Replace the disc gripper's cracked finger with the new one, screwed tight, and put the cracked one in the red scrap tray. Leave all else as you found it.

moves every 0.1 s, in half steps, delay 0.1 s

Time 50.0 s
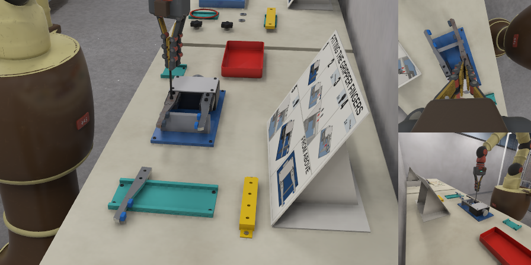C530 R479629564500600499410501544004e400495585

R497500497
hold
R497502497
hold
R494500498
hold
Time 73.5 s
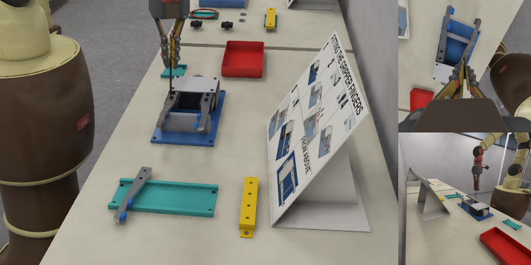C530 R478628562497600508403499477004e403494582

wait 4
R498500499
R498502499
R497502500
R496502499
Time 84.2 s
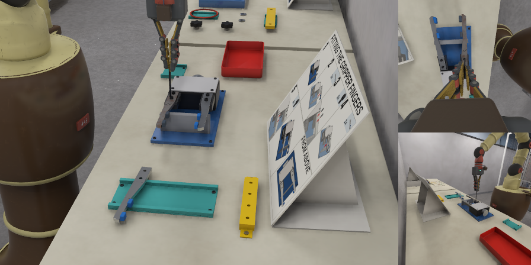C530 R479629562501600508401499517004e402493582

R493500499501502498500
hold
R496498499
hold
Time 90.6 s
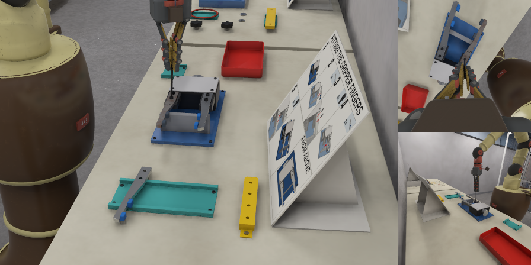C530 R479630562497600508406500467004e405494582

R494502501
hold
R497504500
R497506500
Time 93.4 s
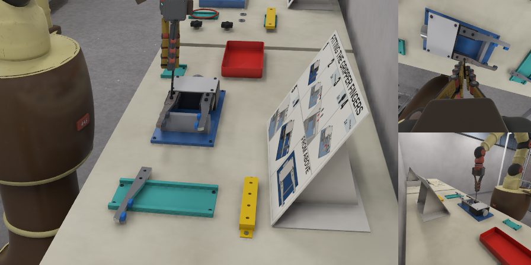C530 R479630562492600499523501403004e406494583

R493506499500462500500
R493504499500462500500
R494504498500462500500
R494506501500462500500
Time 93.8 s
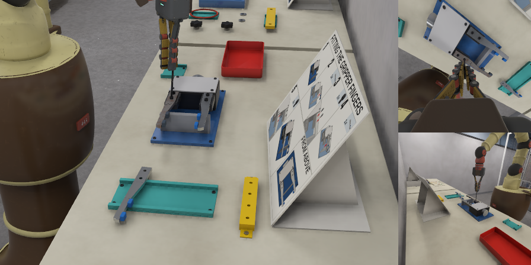C530 R479630562493600497549501413004e406494584

R494506501500462500500
R494506501500462500500
R494506501500462500500
R496506499500462500500
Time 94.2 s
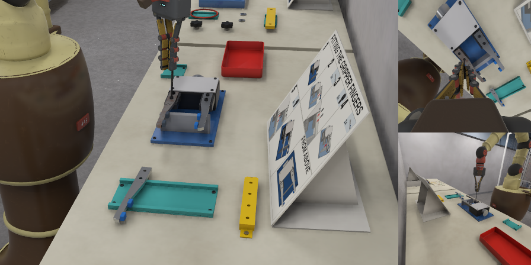C530 R479630562495600495571500430004e405493584

R496504499500462500500
R494506498500462500500
R494506498500462500500
R493506499500464500500
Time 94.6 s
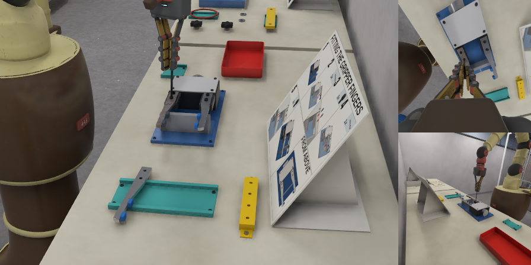C530 R479630562496600494586500449004e404493585

R493506499500462500500
R494506498500462500500
R494506498500462500500
R493506499500462500500
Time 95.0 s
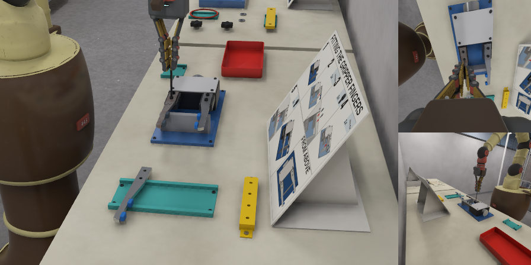C530 R479630562499600494598500479004e403492585

R494506501497462500500
R496506499499462502500
R496506499500462500500
R494506501500464500500
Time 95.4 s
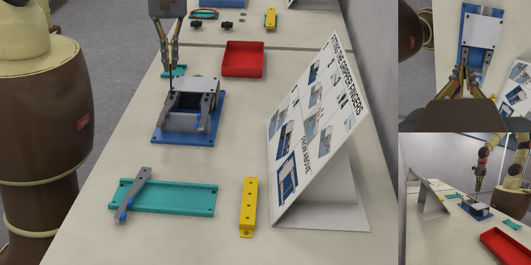C530 R479630562500600493600500503004e402492585

R494506501500462500500
R494506501500462500500
R493506499501462498500
R494506498501462498500
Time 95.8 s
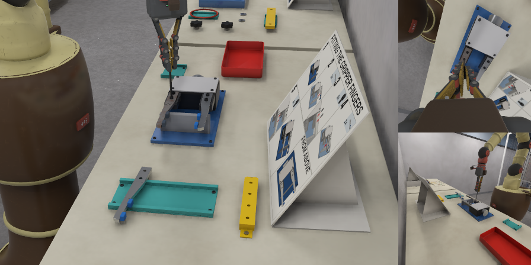C530 R479630562502600493595500530004e401492585

R494500498500472500500
R494496498500492500500
R496494499500504500500
R496494499500508500500
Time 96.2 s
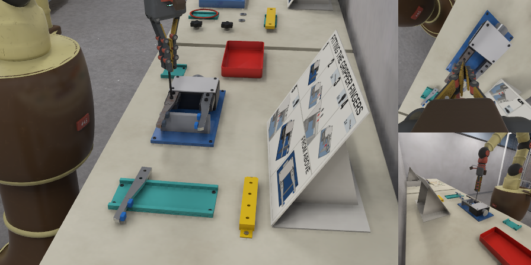C530 R478630562504600494587499550004e400491585

R496494499500508500500
R496494499
R496492499
R497490500
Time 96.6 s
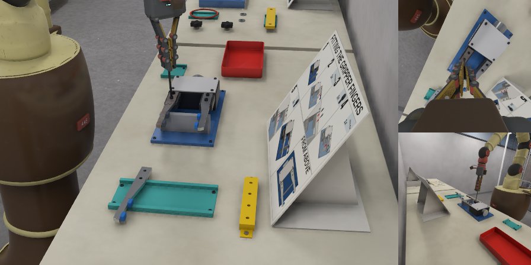C530 R478630562504600494589499546004e399491585

hold
R498494499
hold
hold
hold
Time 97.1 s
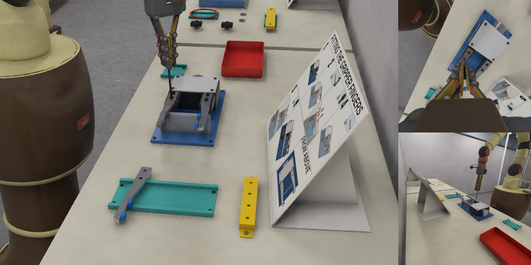C530 R478629562504600494589499546004e399491585

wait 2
R499496502499500502500
hold
R501498498500520503500
R498498496502554501500
R497498497500576500500
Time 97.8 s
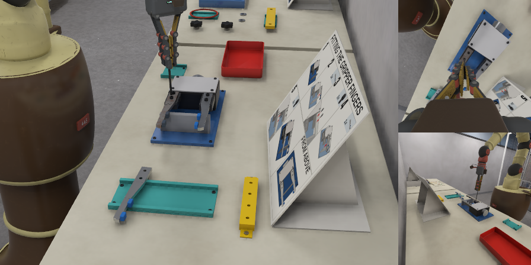C530 R479628563502600494591501541004e400491585

R496496499498584499500
R496496499500586500500
R496496499500586500500
R497498497500586500500
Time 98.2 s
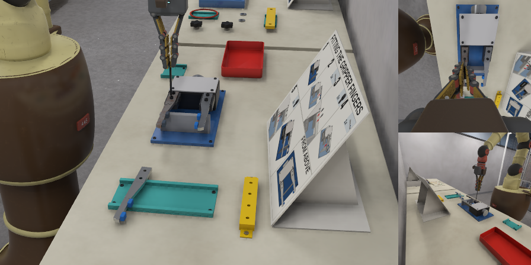C530 R478628562498600494598501482004e402491585

R498498499500586500500
R497498500500586500500
R497496500500584500500
R496496499500584500500
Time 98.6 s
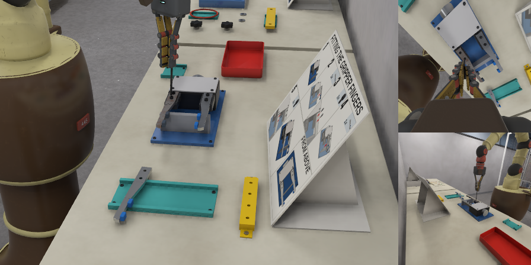C530 R478628562494600496568501426004e404492584

R496496499500586500500
R497498500500586500500
R498498499500586500500
R498496499500586500500
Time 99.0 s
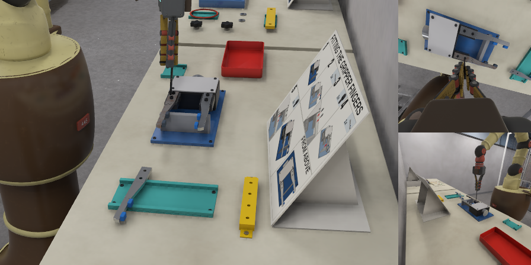C530 R478628563493600499518501402004e405492584

R497496497501586498500
R496496499501586498500
R497498500500586500500
R498498499500586500500
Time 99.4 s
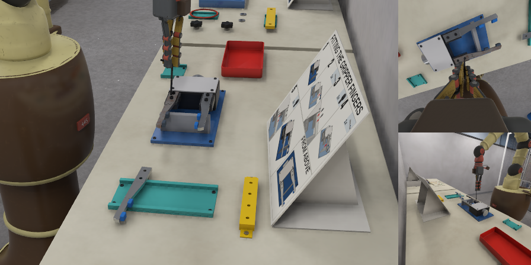C530 R478628563494600504456501410004e405492583

R498498499500584500500
R497496500500566500500
R497496500500532500500
hold
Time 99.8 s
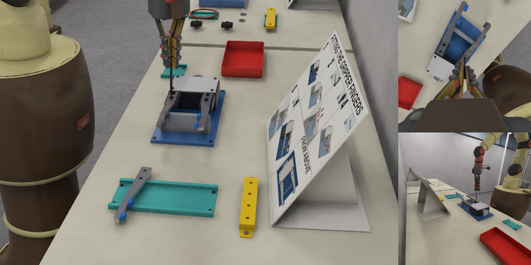C530 R478628563497600507410501457004e404491582

R498498499500500500500
hold
hold
hold
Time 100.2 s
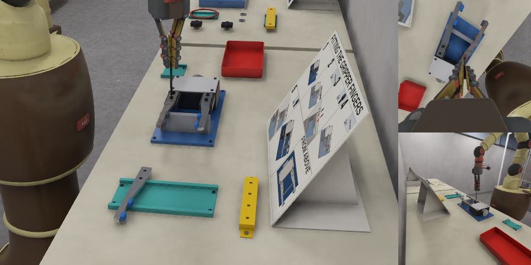C530 R478629563498600507408500460004e404492582

hold
hold
R498496499
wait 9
R498496499
hold
R498498499
hold
hold
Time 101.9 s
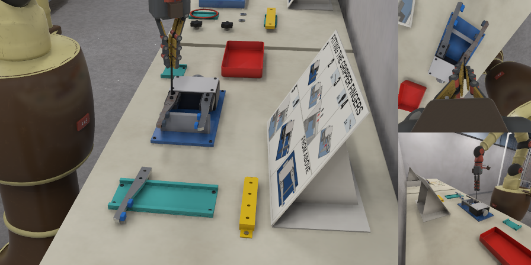C530 R479629563498600507408500460004e404492582

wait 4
R497500497
R497502497
R498502499
R498502499
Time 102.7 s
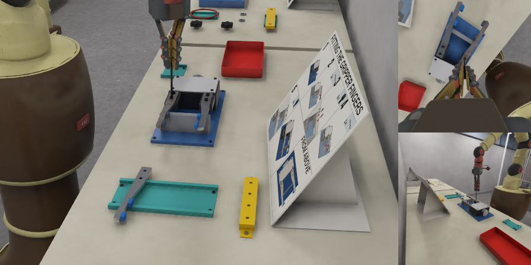C530 R479629563497600507408500460004e405492582

R497502500
hold
hold
hold
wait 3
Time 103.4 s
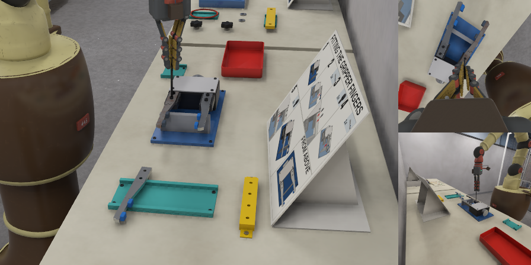C530 R479629563497600507408500460004e405492582

R497496497
hold
hold
R497498500
hold
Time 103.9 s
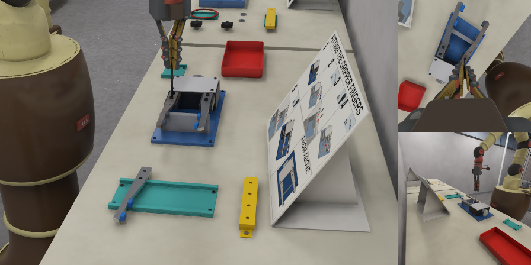C530 R479629563498600507408500460004e405492582

hold
R496500499
hold
hold
R497502500500496500500
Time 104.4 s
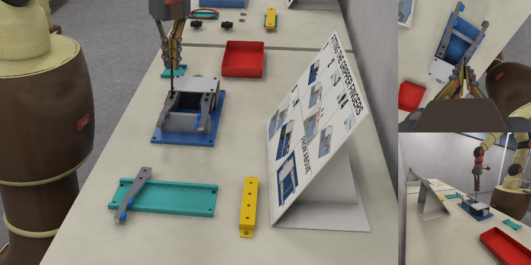C530 R479629563498600507408501460004e405492582

R497502500500490500500
R497500500500486500500
R498500499502484501500
R498502499502484501500
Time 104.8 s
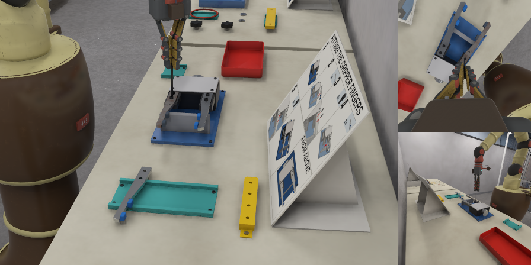C530 R479629563497600506411500455004e405492582

R497502500500484500500
R493500499500484497500
R494500498501482498500
R497500497502482501500
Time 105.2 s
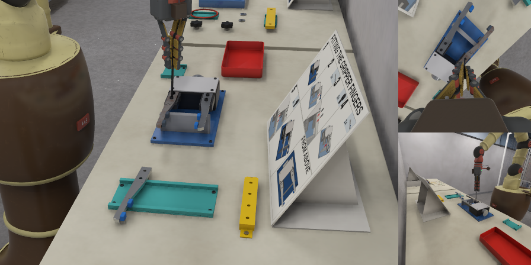C530 R479629563497600506417500444004e405492582

R498502499500484503500
R496502499500484500500
R494500501498484499500
R496500499500484500500
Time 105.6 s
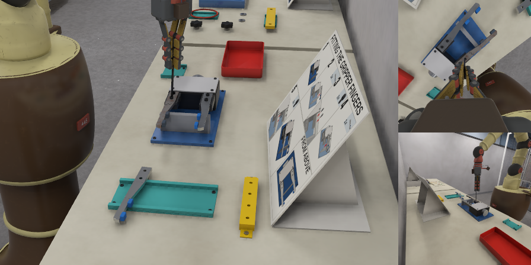C530 R479629563495600506425500434004e406492582

R496502499500484500500
R496502499500484500500
R496500499500484500500
R496500499500482500500
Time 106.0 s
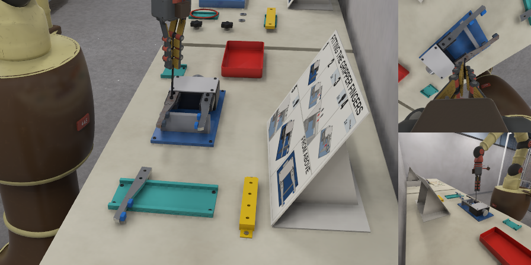C530 R479629563495600505433500426004e406492582

R496502499500482500500
R496502499500484500500
R496500499500484500500
R496500499500484500500
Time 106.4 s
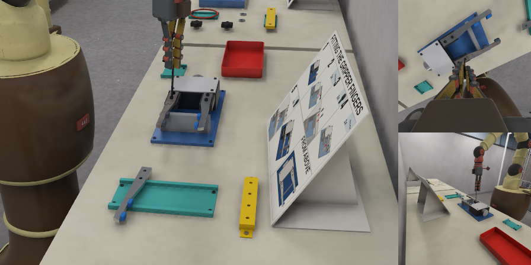C530 R479629563495600504443500418004e406492582

R496502499502484501500
R496502499502484501500
R494500501500484500500
R494500501500484500500
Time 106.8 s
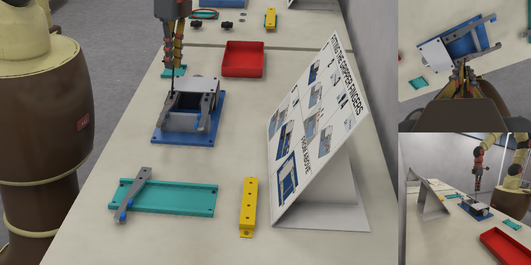C530 R479629563494600504452501412004e407492582

R494502501500482500500
R496502499502482501500
R496502499502484501500
R497502497502484501500
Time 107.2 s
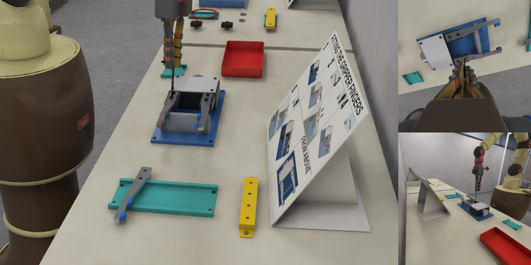C530 R479629563494600503464501407004e406492583

R496500499500484500500
R496502499500484500500
R496502499500482500500
R496502499500482500500
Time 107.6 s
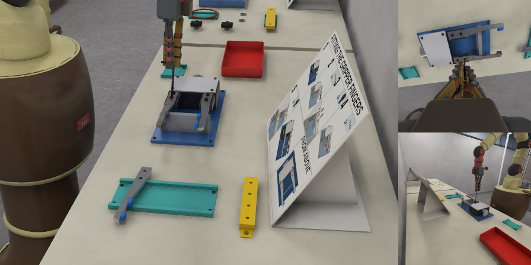C530 R479629563493600503476501403004e407492583

R496502499500484500500
R496500499500484500500
R496502499500484500500
R496502499500484500500
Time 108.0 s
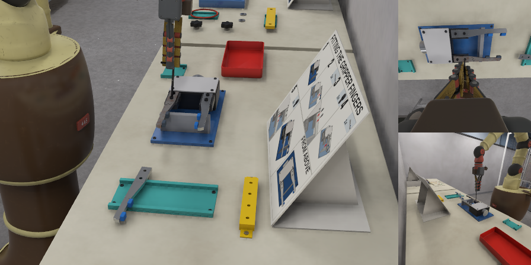C530 R479629562493600502488501401004e407492583

R496502499500484500500
R496500499500484500500
R496502499500482500500
R496502499500482500500
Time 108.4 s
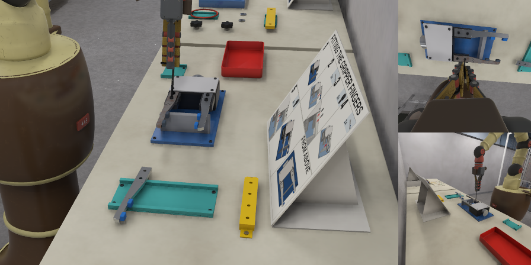C530 R479629562493600501500501400004e407492583

R496502499500484500500
R496500499500484500500
R496502499500484500500
R496502499500484500500
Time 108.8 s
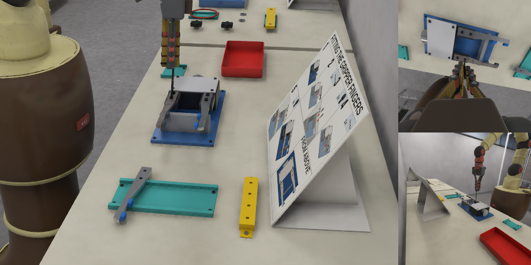C530 R479629562493600500512501401004e407492583

R496502499500484500500
R497500497500484500500
R497502497500482500500
R496502499500482500500
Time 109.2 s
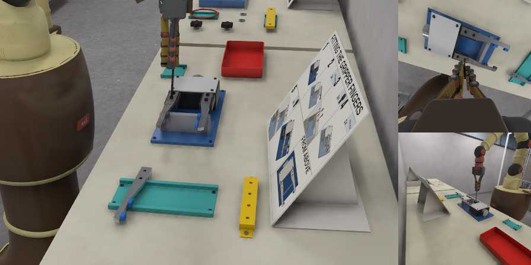C530 R479629562493600500524501403004e407492583

R494502501498484499500
R494500501498484499500
R496502499500484500500
R497502497502484501500
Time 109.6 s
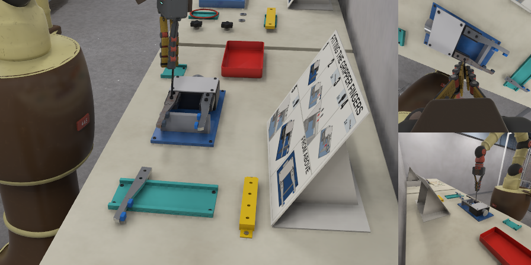C530 R479629562494600498536501407004e406492584

R496500499500484500500
R496502499500482500500
R496502499500482500500
R496500499500484500500
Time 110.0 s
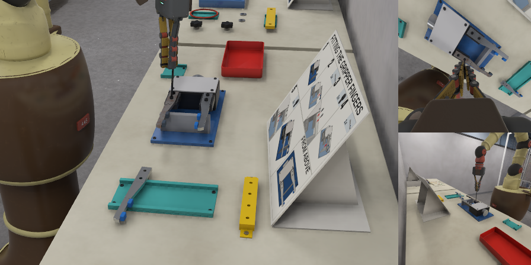C530 R479629562494600498547501412004e406492584

R496500499500484500500
R496502499500484500500
R496502499500484500500
R498500499500486500500
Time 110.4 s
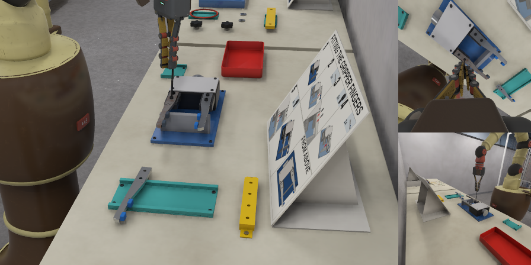C530 R479629562494600497557501418004e406492584

hold
hold
hold
R497500500
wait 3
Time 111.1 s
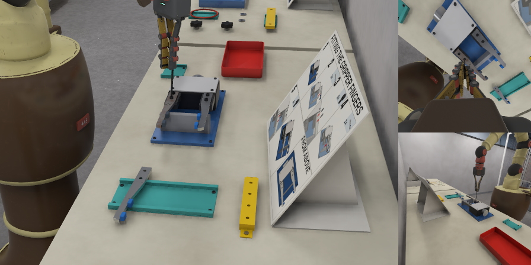C530 R479630562494600496562501422004e406492584

R496502499
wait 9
R497504500
hold
R497506500500488500500
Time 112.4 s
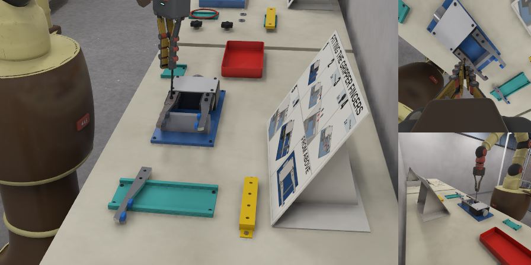C530 R479630562494600496562501422004e406492584

R496506499500468500500
R494504498501452498500
R494504498501446498500
R496504499500446500500
